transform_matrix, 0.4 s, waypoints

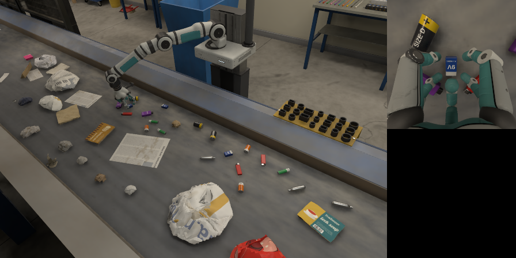R 656 -343 34, -19 5 -98, 92 37 -16, 48, tips 0 -47 147, 45 -14 147, 17 23 147, 13 -17 93, -28 -9 147. Base. Camera 1470 1158 1189, -52 -54 -66, -67 74 -8
matrix: -0.355 0.916 -0.188 0.656 0.928 0.369 0.046 -0.343 0.111 -0.158 -0.981 0.034; gripper: 0.048; thumb: 0.000 -0.047 0.147; index: 0.045 -0.014 0.147; middle: 0.017 0.023 0.147; ring: 0.013 -0.017 0.093; little: -0.028 -0.009 0.147
base: 0.000 0.000 0.000

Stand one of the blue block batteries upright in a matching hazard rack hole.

matrix: -0.353 0.917 -0.186 0.656 0.929 0.367 0.047 -0.343 0.111 -0.156 -0.982 0.020; index: 0.045 -0.015 0.146; ring: 0.013 -0.017 0.094
